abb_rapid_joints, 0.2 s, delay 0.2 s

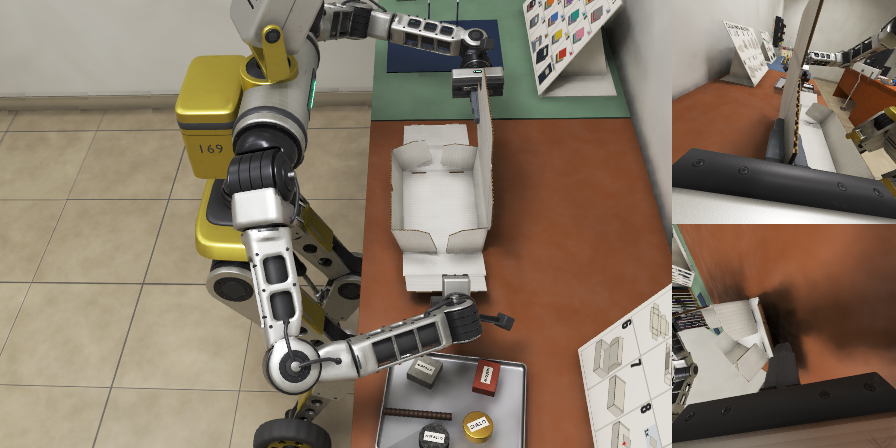R joints 13 55 -27 102 -80 70 -165, 369 -198 53, -2 74 -67, 1 -67 -74, 0. L joints 29 56 -38 85 141 -72 86, 435 200 165, 3 -98 -20, -100 -2 -3, 3. Torso joints 386. Base. Camera 298 -1066 1221, -11 67 -74, 99 8 -7
T_ROB_R: MoveAbsJ [12.8,54.9,-27.3,102.0,-79.6,70.5,-165.5], vmax, fine, tool0;
T_ROB_R: g_MoveTo 0.0;
T_ROB_L: MoveAbsJ [29.5,56.4,-37.9,85.1,141.2,-72.1,86.1], vmax, fine, tool0;
T_ROB_L: g_MoveTo 2.5;
Set_torso [385.7];
Set_base [0.0,0.0,0.0];

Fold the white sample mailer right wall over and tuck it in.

T_ROB_R: MoveAbsJ [14.4,55.1,-27.6,105.2,-80.2,70.7,-161.2], vmax, fine, tool0;
T_ROB_L: MoveAbsJ [29.7,56.4,-38.0,85.1,141.0,-72.1,86.3], vmax, fine, tool0;
T_ROB_L: g_MoveTo 0.0;
